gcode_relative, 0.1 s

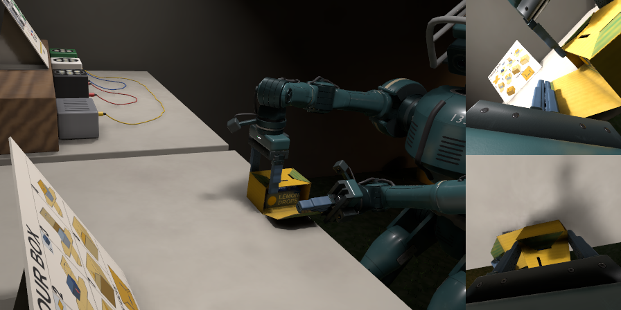R 598 -40 66, 0 -1 -100, 0 -100 1, 88. L 557 75 49, 100 0 0, 0 -51 -86, 1. Base. Camera 1059 760 474, -40 -85 -36, -92 39 9

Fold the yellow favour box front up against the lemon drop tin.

T1 G91 G1 X0.0 Y0.0 Z0.0 A0.0 B0.0 C0.0 S85.5
T2 G91 G1 X0.0 Y0.0 Z0.0 A0.0 B0.0 C0.0 S7.3
